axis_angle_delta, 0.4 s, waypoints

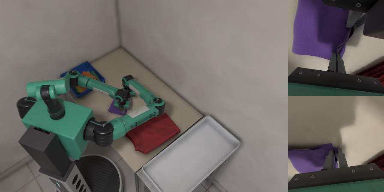R 562 -181 17, -28 -10 -96, 21 -98 4, 15. L 462 -173 22, 1 -1 -100, 21 -98 1, 2. Base. Camera -449 -680 1543, 58 21 -79, 34 -94 0

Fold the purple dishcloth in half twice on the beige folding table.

right position: 0.0 -0.1 0.1; rotation: -0.84 0.51 -0.18 0.2; gripper: 1.2
left position: 0.0 0.0 0.0; gripper: 0.1
base: 0.0 0.0 0.0
